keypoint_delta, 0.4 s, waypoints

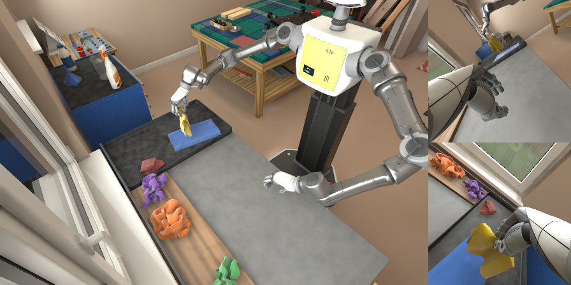R -241 866 1081, 0 100 -1, -80 0 -60, 1, tips 18 44 133, 24 61 135, 7 62 135, -11 58 131. L 210 961 636, -21 96 16, 76 26 -60, 35, tips 14 -25 134, 24 -76 135, 6 -77 135, -11 -77 132. Base. Camera 1061, -5 72 70, 100 7 0

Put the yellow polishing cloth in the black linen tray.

R397532621490501494498500500t500506498i499496499m500498499r500499500 L500500500503502497496499503t500501500i500500500m500500500r500500500 B500500500
